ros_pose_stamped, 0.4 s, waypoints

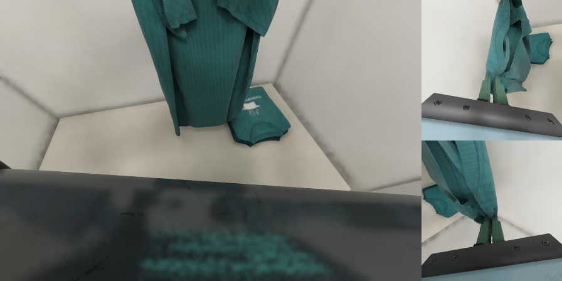R 577 -54 1412, 68 -11 -72, 72 27 64, 5. L 502 144 1409, 69 -25 -68, -72 -27 -64, 7. Base. Camera 140 5 1374, 53 4 -85, 7 -100 0
right_pose: {position: {x: 0.5773, y: -0.0541, z: 1.4116}, orientation: {x: 0.574, y: 0.729, z: 0.183, w: 0.326}}
right_gripper: {position: 0.0047}
left_pose: {position: {x: 0.5023, y: 0.1444, z: 1.4089}, orientation: {x: -0.704, y: 0.586, z: -0.377, w: 0.139}}
left_gripper: {position: 0.0071}
base: {forward: 0.0000, left: 0.0000, turn_left: 0.000}

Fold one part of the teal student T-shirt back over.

right_pose: {position: {x: 0.5800, y: -0.0621, z: 1.4117}, orientation: {x: 0.575, y: 0.728, z: 0.183, w: 0.326}}
right_gripper: {position: 0.0000}
left_pose: {position: {x: 0.5052, y: 0.1364, z: 1.4121}, orientation: {x: -0.703, y: 0.588, z: -0.375, w: 0.142}}
left_gripper: {position: 0.0060}
base: {forward: 0.0002, left: -0.0002, turn_left: 0.000}
